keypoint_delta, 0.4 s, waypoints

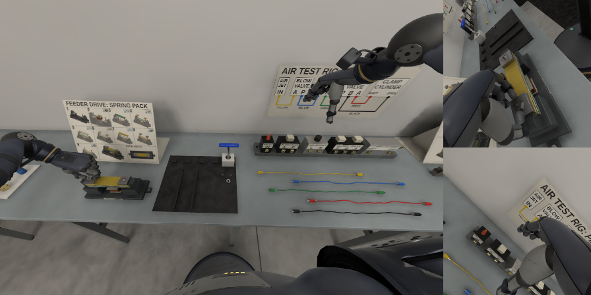R 301 264 399, 0 100 0, -18 0 98, 96, tips 15 -12 123, 21 106 124, 4 106 125, -13 107 122, -28 104 102. L -529 533 306, -1 100 1, -100 -1 -2, 13, tips 18 -27 107, 17 -67 108, 7 -43 74, -10 -40 64, -22 -39 59. Base. Camera 621, 0 75 66, 100 0 0

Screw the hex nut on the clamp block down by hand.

R500500499500500500500500500t500500500 L498501499509499471493499526t501500500i499500500m500500500r500500502l501500500
